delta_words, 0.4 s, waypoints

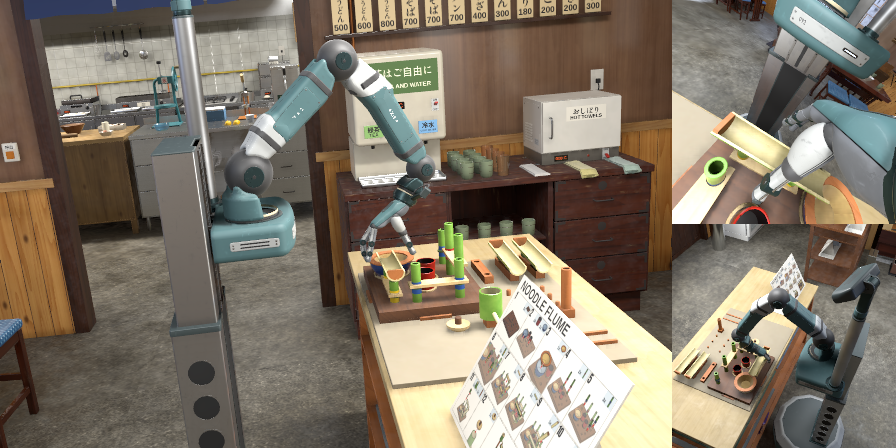R 90 582 1756, 7 97 -22, -100 6 -4, 96, tips 15 -12 123, 24 104 125, 7 105 125. Base. Camera 736, -2 27 96, 100 8 0

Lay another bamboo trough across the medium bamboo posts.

R right 11 up 20 away 6 tipright 1t500501500i500502499m500500500 B500500500
